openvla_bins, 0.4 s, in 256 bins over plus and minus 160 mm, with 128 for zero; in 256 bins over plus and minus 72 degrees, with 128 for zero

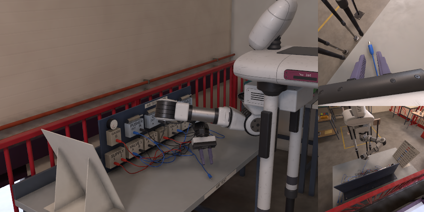R 229 266 1735, 12 91 -39, -99 8 -12, 28. Base. Camera 824, -4 -96 -29

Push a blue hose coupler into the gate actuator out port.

134 163 116 128 123 127 64 128 128 128
